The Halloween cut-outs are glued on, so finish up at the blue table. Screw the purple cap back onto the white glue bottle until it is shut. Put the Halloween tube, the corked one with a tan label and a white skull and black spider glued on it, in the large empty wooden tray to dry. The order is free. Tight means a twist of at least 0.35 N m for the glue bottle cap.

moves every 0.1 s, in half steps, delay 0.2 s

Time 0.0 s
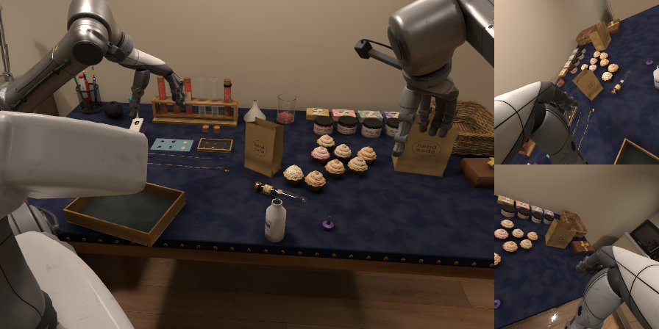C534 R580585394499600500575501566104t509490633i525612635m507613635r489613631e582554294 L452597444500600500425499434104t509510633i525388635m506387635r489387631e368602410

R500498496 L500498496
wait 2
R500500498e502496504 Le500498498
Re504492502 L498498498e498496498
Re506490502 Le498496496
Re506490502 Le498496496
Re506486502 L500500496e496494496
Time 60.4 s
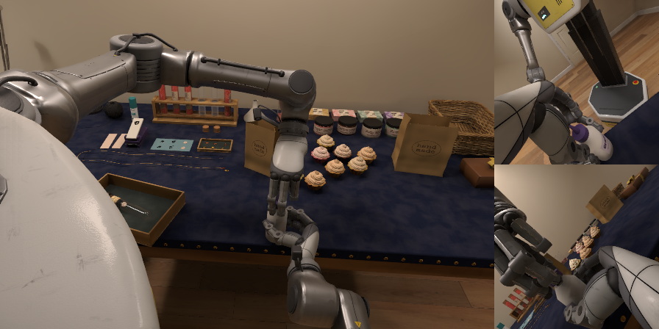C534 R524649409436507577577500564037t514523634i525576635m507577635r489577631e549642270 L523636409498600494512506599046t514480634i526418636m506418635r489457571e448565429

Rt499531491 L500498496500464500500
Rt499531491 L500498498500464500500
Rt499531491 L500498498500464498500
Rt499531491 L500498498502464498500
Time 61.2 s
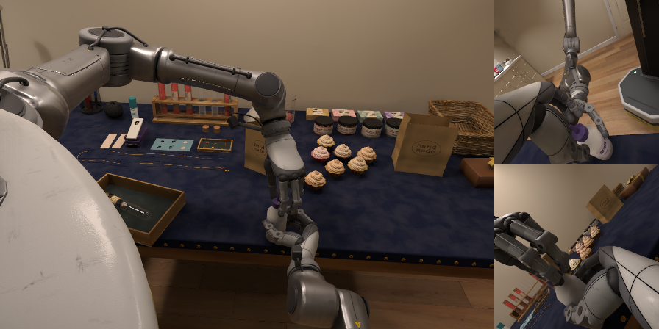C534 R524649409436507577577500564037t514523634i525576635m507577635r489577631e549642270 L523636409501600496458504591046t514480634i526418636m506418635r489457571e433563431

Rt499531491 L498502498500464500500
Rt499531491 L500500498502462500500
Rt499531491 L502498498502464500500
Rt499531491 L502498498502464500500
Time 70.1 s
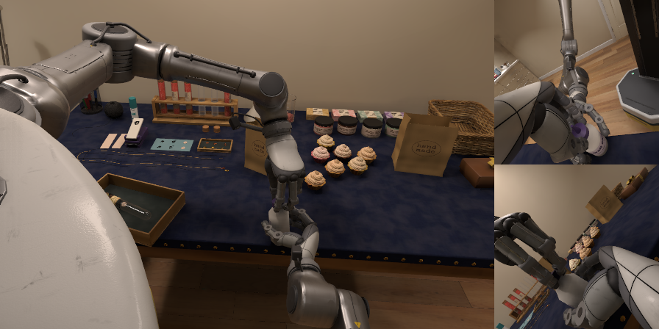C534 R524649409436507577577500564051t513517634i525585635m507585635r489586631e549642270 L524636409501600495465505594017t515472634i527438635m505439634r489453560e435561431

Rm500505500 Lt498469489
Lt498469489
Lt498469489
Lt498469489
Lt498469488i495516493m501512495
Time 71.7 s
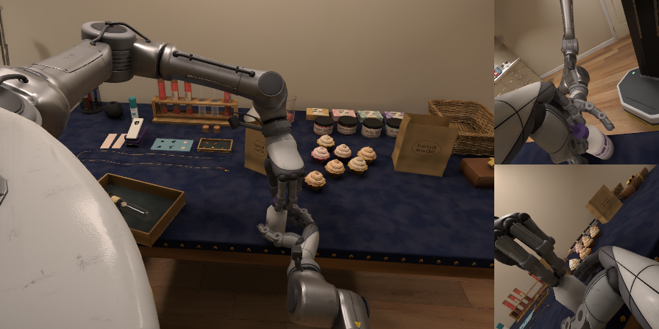C534 R524649409436507577577500564072t511507634i525594635m507595635r488595631e549642270 L523636410501600495463505593018t515472634i526438635m507438636r489453560e434560431

L496498502504468496500t496476493m499510496
L498496500504466496500t497473491i497515494m499512494
L496496498504470496500t497470490i497516493m499513494
L496498498504476498500t497469489i497517493m500514493
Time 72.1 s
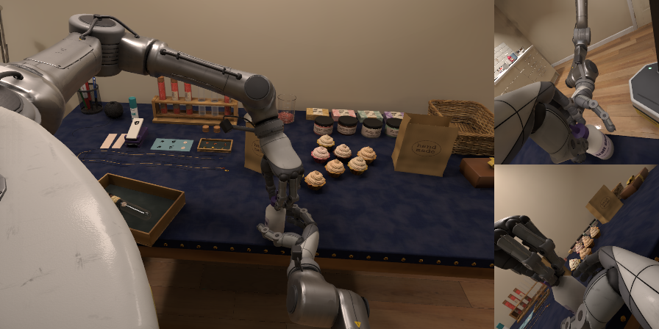C534 R524649409436507577577500564072t511507634i525594635m507595635r488595631e549642270 L523636410503600498446504584018t515472634i526438635m507438636r489453560e428557431

L498502498502484498500t497469489
L498502498500490498500t497469489
L500502498t497468489
Lt497468489i496515494
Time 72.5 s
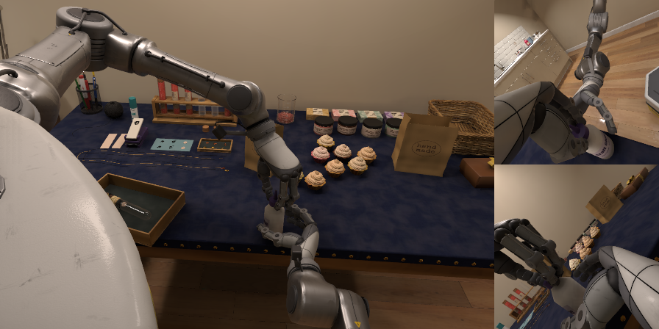C534 R524649409436507577577500564072t511507634i525594635m507595635r488595631e549642270 L522636410505600501431503573017t515472634i527438635m508438635r489453560e423554431

L500500496t497468489
Lt498468489
Lt498468488
Lt498468488
Rt501504500i500497500m500498500r500497500 Lt498468488
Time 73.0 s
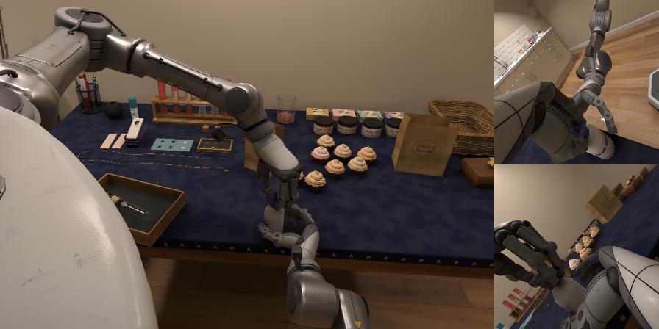C534 R524649409436507577577500564072t511507634i525594635m507595635r488595631e549642270 L522637410506600501430503571017t515472634i527438635m508438635r489453560e423554431

R498498498t501507500i500494500m500495500r500494500 Lt498469489
R496496500 Lt498469489i496516493
Rt501506500i500495500m500495500r500495500 Lt498469489
Rt501504500i500495500m500495500r500495500 Lt498469489
Rt501504500i500495500m500495500r500495500 Lt498469489
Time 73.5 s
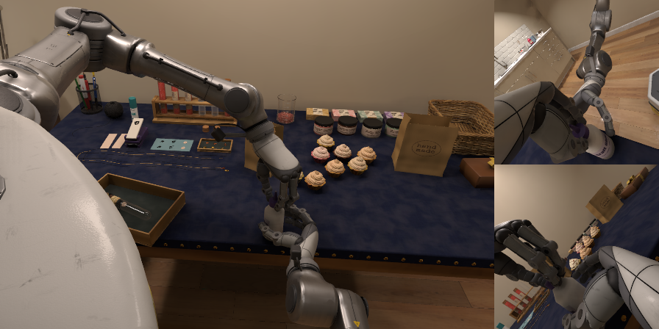C534 R524648410436507577577500564061t512513634i525589635m507590635r489590631e548642270 L522637410505600501430503571017t515472634i527438635m508438635r489453560e423554431

Rt501504500i500495500m500495500r500495500 Lt498469489
Rt501504501i500495500m500495500r500495500 Lt498469489
Ri500495500m500495500r500496500 Lt498469489
Rt501503500i500495500m500495500r500495500 Lt498469489
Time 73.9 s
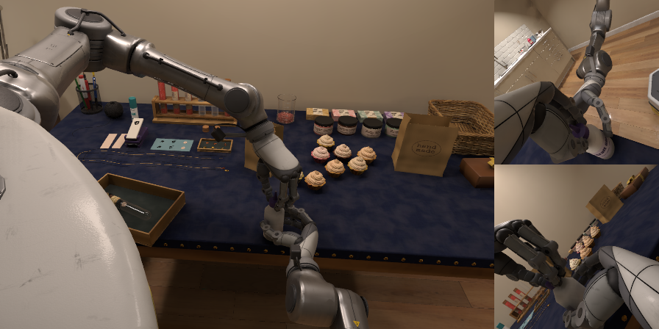C534 R524648410436507577577500564050t513518634i525583635m507584635r489584631e548642270 L522637410505600501430503571017t515472634i527439635m508438635r489453560e423554431

Rt500499500i500495500m500495500r500496500 Lt498469489
Ri500495500m500495500r500496500 Lt499469489
Ri500501500m500495500r500496500 Lt499469489
Rt501509499i499496499m500498499r500495500 Lt499469489
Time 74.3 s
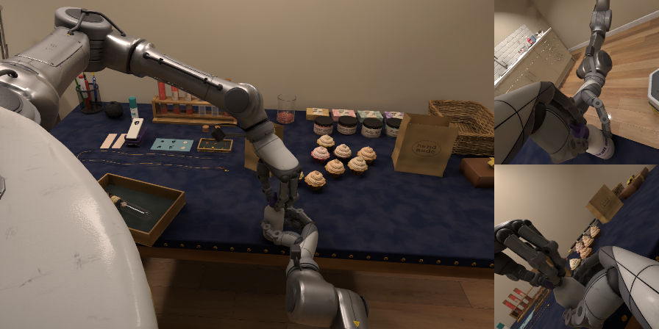C534 R524648410436507577577500564043t513519634i525578635m507579635r489579631e548642270 L522637410505600501430503571017t515472634i527439635m508438635r489453560e423554431

Rt502522496i499490498m500496499r500497500 Lt499469489i495515494
Rt503533491i498483496m500493497r500496499 Lt499469489
Rt503534491i499483496m499491497r500495499 Lt499469489
R500498498t503534491i499481495m499489497 Lt499469489i497516493
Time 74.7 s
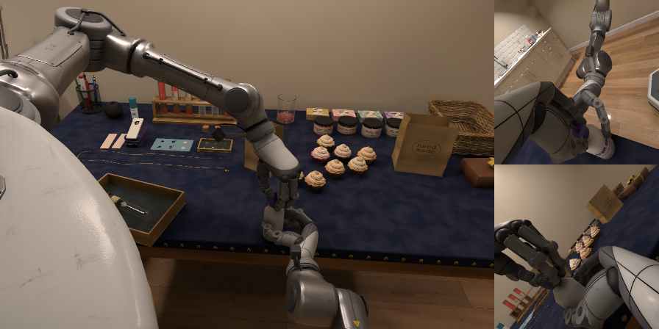C534 R524648410436507577577500564041t513520634i525576635m507577635r489577631e548642270 L522637410505600501430503571017t515472634i527439635m508438635r489453560e423554431

Rt503533491 Lt499469489
Rt503533490m500490497 Lt499469489
Rt503534490i498482495 Lt499469489
Rt503534490 Lt499469489i495515494
Rt503534490 Lt499469489
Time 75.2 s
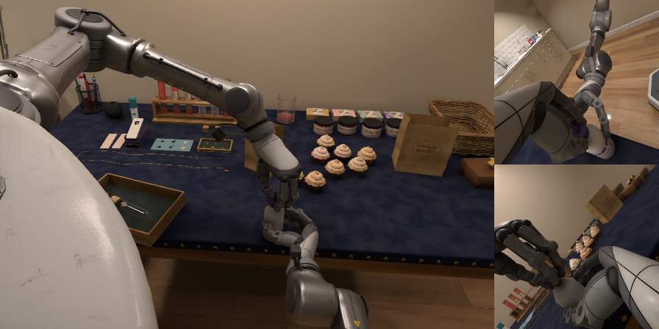C534 R524649410436507577577500564039t514521634i525576635m507576635r489577631e548642270 L522637410505600501430503571017t515472634i528439635m508438635r489453560e423554431

Rt503534490 Lt499469489
Rt503534490 Lt499469489
Rt503534490 Lt500469489i496516493
Rt503534490 Lt500469489
Rt503534490r500494499 Lt500469489
Rt503534490 Lt500469489
Rt502534490 L500500498502502500500t500469489m497515492
Rt502534490 L500500498502508500500t500469489
Rt502534490 L498498498500514500500t500469489
Rt502534490 L500498498500516500500t500469489m500513493
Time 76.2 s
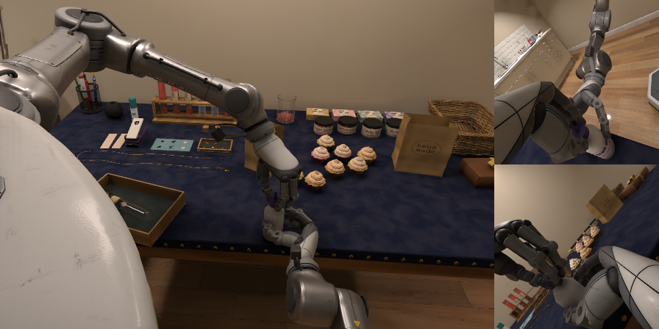C534 R524649410436508577577500564039t514521634i525576635m507576635r489577632e548642270 L522637410505600501431503572017t515472634i526438635m507438635r489453560e423554431

Rt502534490 L500498498500518500500t499469489
Rt502534490 L500498498500518500500t499469489m501513494
Rt502534490 L498498496500518500500t499469489i497517493
Rt502534490 L498498498500518500500t499469489
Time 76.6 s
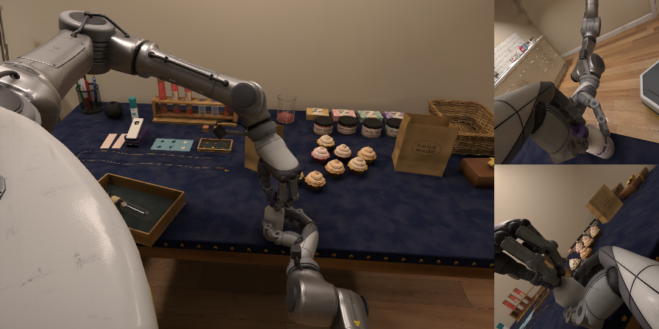C534 R524649410436508577577500564039t514521634i525576635m507576635r489577632e548642270 L522637410506600500438503578017t515472634i525438635m505439635r489453560e425556431

Rt502534490 L500498498500516500500t499469489m500513493
Rt502534490 L500498498502510500500t499469489
Rt502534490 Lt499469489
Rt502534490 L498498498500502500500t498469489
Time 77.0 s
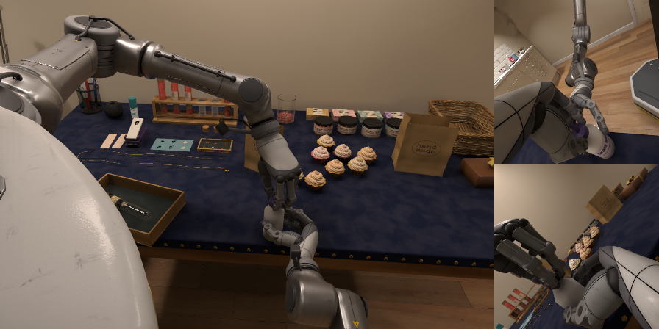C534 R524649410437508577577500563039t514520634i525575635m507576635r489576631e547642270 L522637410506600499449504586017t515472634i526438635m506439635r489453560e427558431

Rt502534490 Lt498469489
Rt502534490 L500498498t498469489
Rt502535490m500492498 L500498498500504500500t498469489
Rt502535490 L500498496500508500500t498469489e514500501
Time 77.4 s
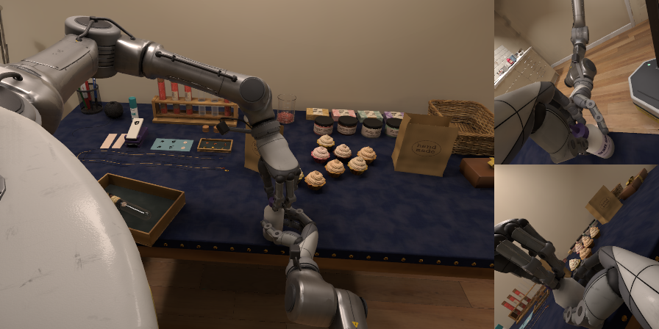C534 R524649410437507577578500563039t514520634i525575635m507576635r489576631e547643270 L522637411506600499450503587017t515472634i526438635m506439635r489453560e427558431

Rt502535490 L500498498502512500500t498469489
Rt502535489 L500498498502514500500t498469489
Rt502534489 L500498498500514500500t498469489
Rt502534490 L500498498500516500500t498469489
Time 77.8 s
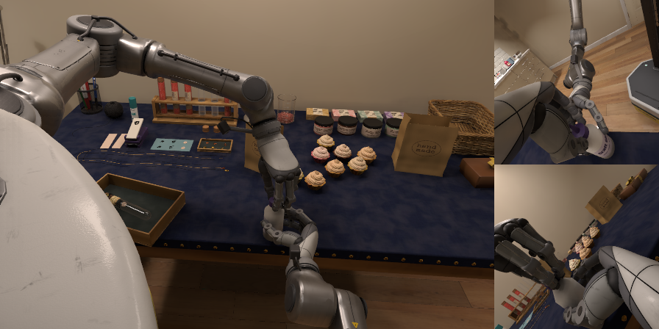C534 R524649410437507577578500563039t514520634i525575635m507576635r489576631e547643270 L522637411506600499454503588017t515472634i526438635m506439635r489453560e428558431

Rt502534490r500494498 L500498498500514500500t498469489
Rt502534489 L500498498500508500500t498469489m499511494
Rt502535489i498483495 Lt498469489m499510495
Rt502534489r500495499 Lt498469489i496519492
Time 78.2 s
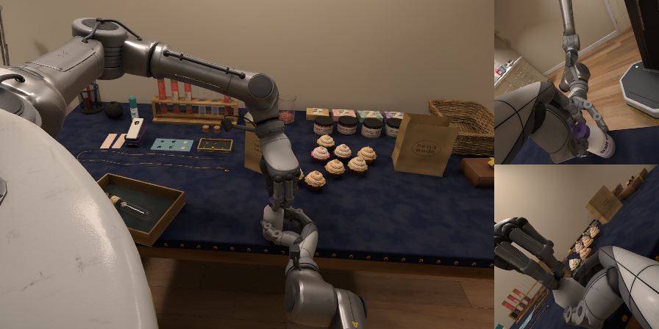C534 R524648410437507577578500563039t514520634i525575635m507576635r489576631e547643270 L522637411506600499462504592017t515471634i526437636m507440634r489453560e431559431

Rt502534490 Lt498470489
Rt502534490 Lt498478494i497514495m500507497
Rt502534490 Lt499494499i499504499m500502499
Rt502534490 Lt500501500i499500500m500499500
Rt502534490 Li500499500
Rt502534490 Lm500499500
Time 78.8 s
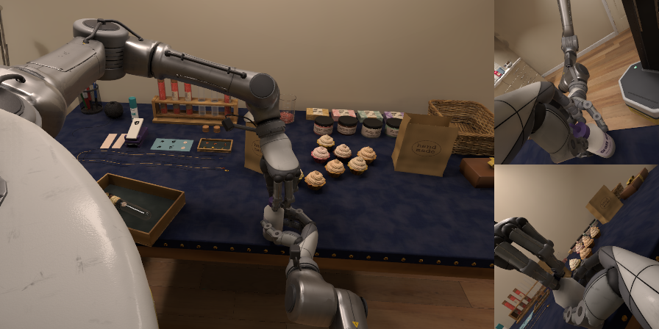C534 R524649410437507577577500563039t514520634i525575635m507576635r489576631e547643270 L522637411506600498463504593017t515471634i527436636m506440635r489453560e431559431

Rt501534490 Lt500501500i500499500
Rt501534490 Lt500503499i500497499m500497499
Rt501534490 Lt499506500i500491499m500489500r500502504
Rt501534490 Lt499507500i499487499m501483499r500503507
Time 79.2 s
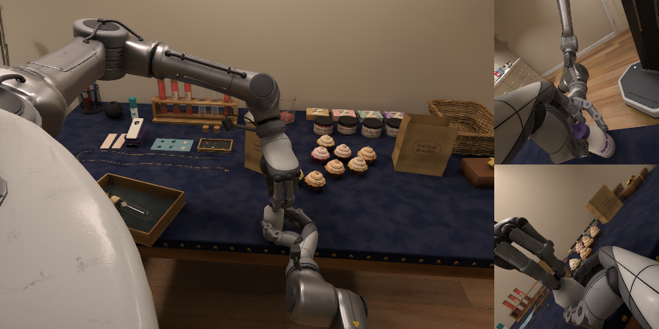C534 R524649410437507577577500564039t514521634i525575635m507576635r489576631e548643270 L522637411506600499463504593021t515473634i527434636m505439635r489453560e431559431

Rt501534490 Lt499504501i499491500m501486501r500503507
Rt501534490 Lt500500501m501493500r500501506
Rt501534490 Lt500498500r500500504
Rt501534490 Lt501497500r500500503
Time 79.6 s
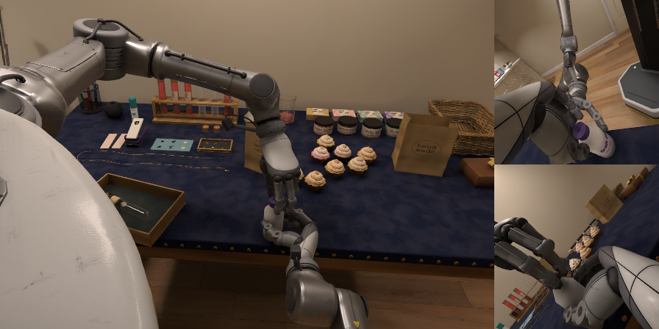C534 R524649410436507577577500564039t514521634i525575635m507576635r489576631e548643270 L522637411506600499463504593041t514480634i526422635m506423634r489456566e431559431

Rt501534490
Rt501534490 Lt500498500m500500501
Rt501534490 L496496496
Rt501534490 L494496494
Rt501534490
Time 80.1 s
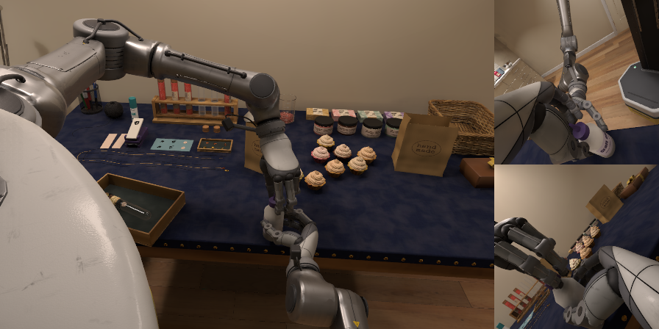C534 R524649410436507577577500564039t514521634i525575635m507576635r489576631e548643270 L522637411506600499463504593039t514477634i526422635m507422635r489457571e431559431

Rt501534490
Rt501534490
Rt501534490
Rt501534490 Lt500498500i500502500m500503500
Rt501534490 Lt501495500i500505500m500506500
Rt501534490 L498498496i500505500
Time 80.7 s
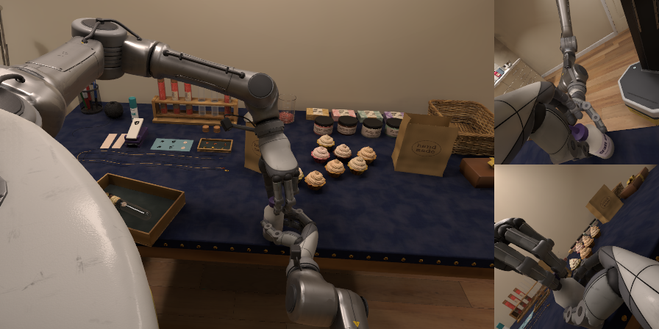C534 R524649410436507577577500564039t514521634i525575635m507576635r489576631e548643270 L521636410506600499463504593038t514476634i526422635m507422636r489457571e430559431

Rt501534490 Lt501496500i500505500m500506500
Rt501534490 Lt500501500i500505500m500506500
Rt501534490r501494498 Li500505500m500506500
Rt501534490 Li500505500m500506500
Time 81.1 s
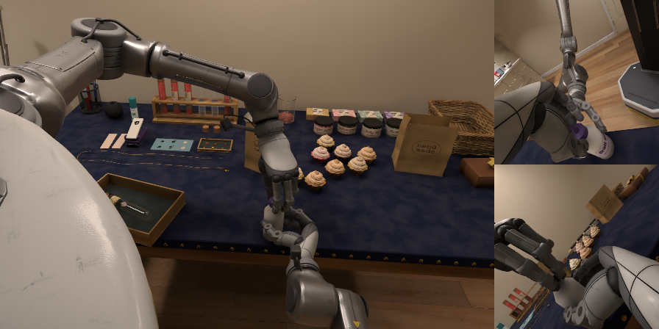C534 R524648410436507577577500564039t514521634i525575635m507576635r489576631e548643270 L521636410506600499463504593029t515473634i526427635m507428636r489457571e430559431

Rt501534490 Li500505500m500506500
Rt501534490r500495499 Li500505500m500506500
Rt501534490 Li500505500m500501499
Rt501534490 Li500506500
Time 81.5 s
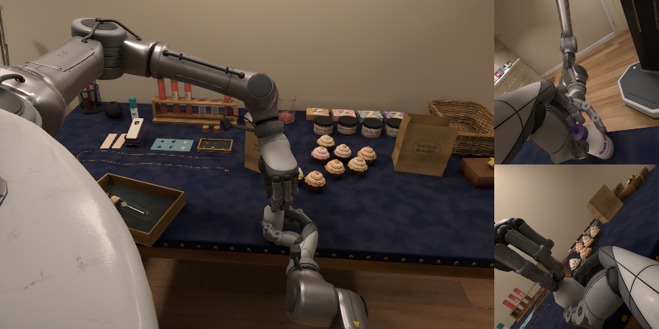C534 R524649410436507577577500564039t514521634i525575635m507576635r489576631e548643270 L521636410506600499463504593024t514475634i526434636m507435636r489457571e430559431

Rt501534490 Li500506500
Rt501534490 Lt501490498i499504498m500506498
Rt501534490 Lt502480495i498507496m500511496r500500497
Rt501534490 Lt502482496i498506497m500509497
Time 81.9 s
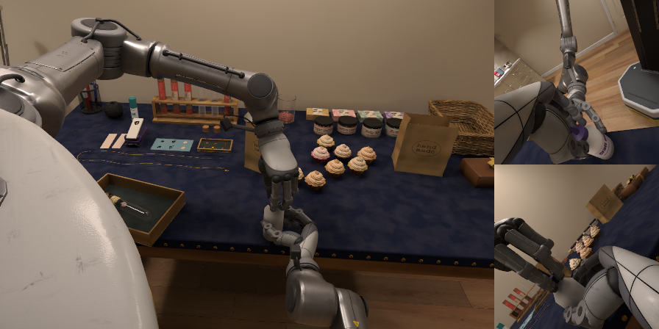C534 R524649410436507577577500564039t514521634i525575635m507576635r489576631e548643270 L521636410506600498463504593022t514476634i526438636m507435635r489457571e430559431

Rt501534490 Lt502480495i498508497m499510496r500500497
Rt500534490 Lt502478494i498510496m499512495r500500497
Rt500534490 Lt502477494i498511496m499513494r500500497
Rt500534490 Lt502477494r500500497
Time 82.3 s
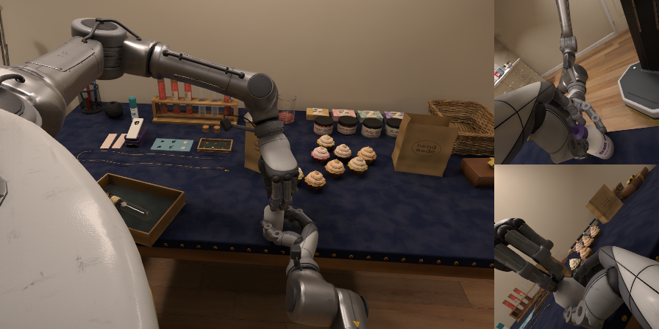C534 R524649410436507577577500564039t514521634i525575635m507576635r489577631e548643270 L521636410506600499463504593019t515473634i526438635m507436636r489457568e430559431

Rt500534490 Lt502477493r500499497
Rt500534490 Lt502477493r500499497
Rt500534490 Lt502477493r500499497
Rt500534490 Lt502477493r500499498
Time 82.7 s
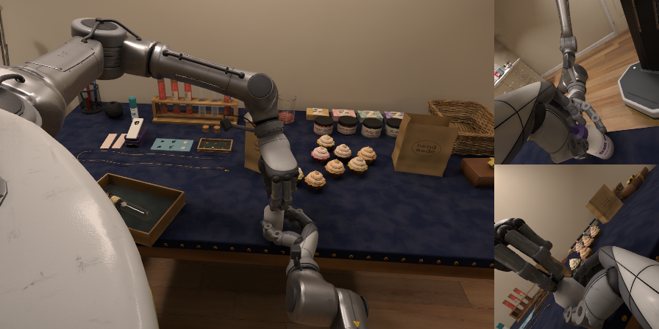C534 R524649410436507577577500564039t514521634i525575635m507576635r489577631e548643270 L521636410506600499463504593019t515473634i526439635m507436636r489456564e430559431

Rt500534490 Lt502477493r500499498
Rt500534490 Lt502477493r500499499
Rt500534490 Lt502477493r500498499
Rt500534490 Lt502477493
Rt500534490 Lt502477493
Rt500534490 Lt502477493
Rt500534490 Lt502477493
Rt500534490 Lt502477493
Rt500534490 Lt502477493
Rt500534490 Lt502477493
Rt500534490 Lt502477493
Rt500534490 Lt502477493
Rt500534490 Lt502477493
Rt500534490 Lt502477493
Rt500534490 L500498498500502502500t502477493
Rt500534490 L498498498500508500500t502477493
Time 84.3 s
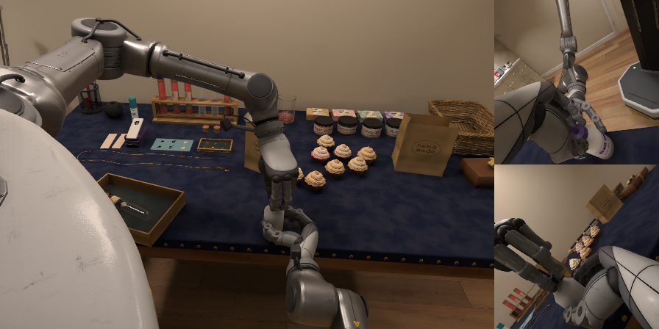C534 R524649410436507577577500564039t514521634i525575635m507576635r489577631e548643270 L521636410506600499463504593019t515472634i526439635m507436636r489453560e430559431

Rt500534490 L498498498500514500500t502477493
Rt500534490 L498498498500516500500t502477494
Rt500534490 L500498498502518500500t502477493
Rt500534490 L500498498502518500500t502476493i497511495
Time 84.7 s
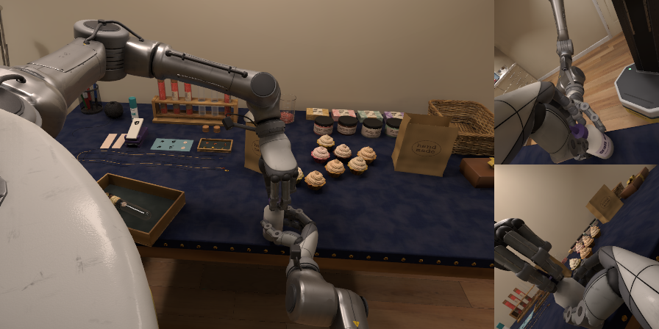C534 R523649410436507577577500564039t514521634i525575635m507576635r489577631e548643270 L521636410506600498470504595019t515472634i526438635m507437636r489453560e431559431

Rt500534490 L498498498500516502500t502475492i497512495m499514494
Rt500534490 L498498498500510502500t503472491i497514494m499515493
Rt500534490 Lt503468489i497516494m499516492
Rt500534490 Lt503468489
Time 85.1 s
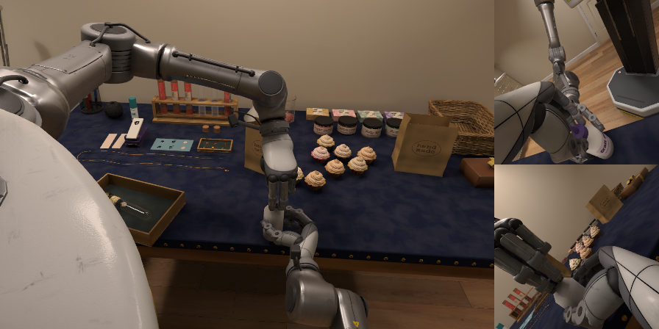C534 R524649410437507577577500564039t514520634i525575635m507576635r489576631e548643270 L521636410506600498480504598018t515472634i526438635m507437636r489453560e434561431

Rt500534490 Lt503468489
Rt500534490 Lt503468489m497516492
Rt500534490 L500498498500506500500t503468488
Rt500534490 L500500498500510500500t503468488
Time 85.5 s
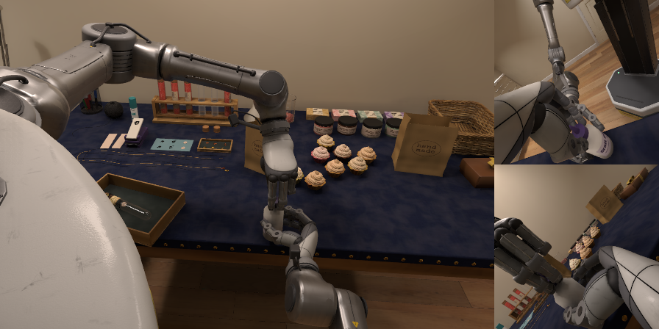C534 R523648410437507577577500563039t514520634i525575635m507576635r489576631e547643270 L521636410505600498482503598018t515472634i527439635m508437635r489453560e435561431

Rt500534490 L500498496500512500500t503469489i496515493
Rt500534490 L500498496502510500500t503470489e518498499
Rt500534490 L500498498502506500500t503470489i496516493
Rt500534490 Lt503470489
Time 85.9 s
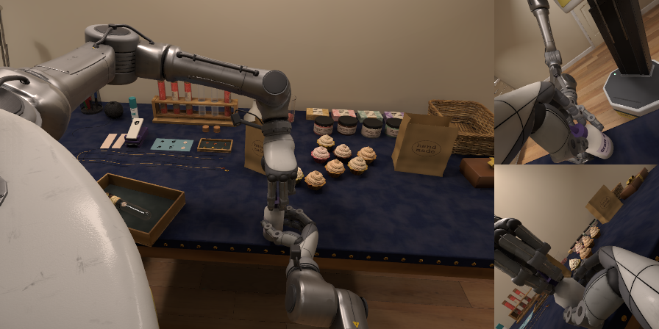C534 R524649410437507577577500563039t514520634i525575635m507576635r489576631e547643270 L521636410505600497488504599017t515471634i526438635m505437636r489453560e436561431

Rt500534490 L500498498500502500500t502470489
Rt500534490 Lt502470489
Rt500534490 Lt502470489
Rt500534490 Lt502470489
Rt500534490 L500498496500506500500t502470489
Rt500534490 L500498496500510500500t502470489
Rt500534490 L500498498500512500500t502470489
